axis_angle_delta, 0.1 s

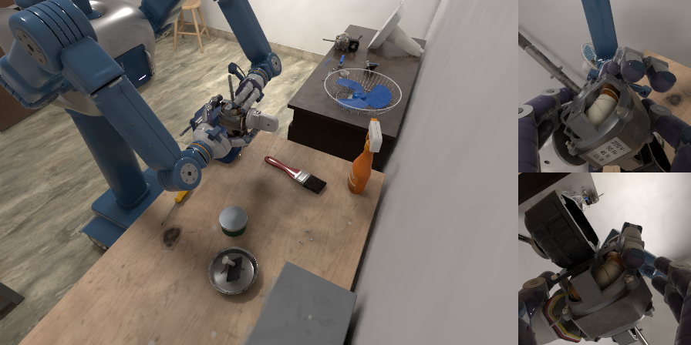R 556 -22 251, 0 100 -1, -92 1 39, 105, tips 0 -62 146, 12 61 147, -12 61 147. L 552 -34 269, 8 -100 -3, -64 -3 -77, 67, tips 0 46 145, 12 -35 146, -12 -41 146. Camera 889 -551 726, -30 60 -74, 89 46 2

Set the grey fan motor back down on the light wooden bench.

right position: -0.1 -0.1 0.1; rotation: 0.38 -0.78 0.50 0.1; gripper: 10.4; thumb: 0.0 0.2 0.0; index: 0.0 -0.2 0.0; middle: 0.0 -0.2 0.0
left position: -0.1 0.0 0.2; rotation: 0.41 -0.91 0.00 0.3; gripper: 5.2; thumb: 0.0 -3.7 -0.8; index: 0.0 2.7 -0.7; middle: 0.0 3.2 -0.9
